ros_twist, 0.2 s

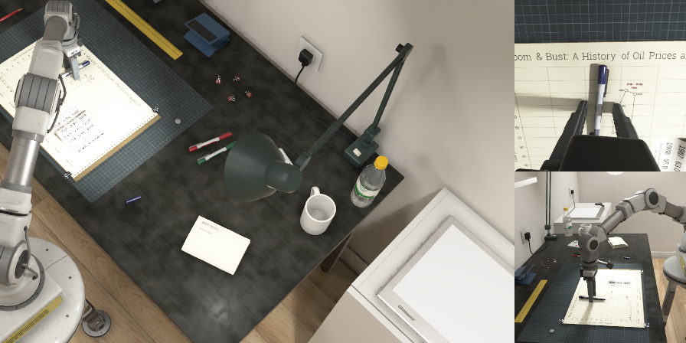R 516 407 22, 0 0 -100, -10 -99 0, 35. Camera -82 -651 1674, 40 25 -88, 69 -71 11

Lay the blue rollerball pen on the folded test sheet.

twist: {linear: {x: 0.002, y: 0.000, z: -0.001}, angular: {x: 0.00, y: 0.00, z: 0.00}}
gripper: {position: 0.000}
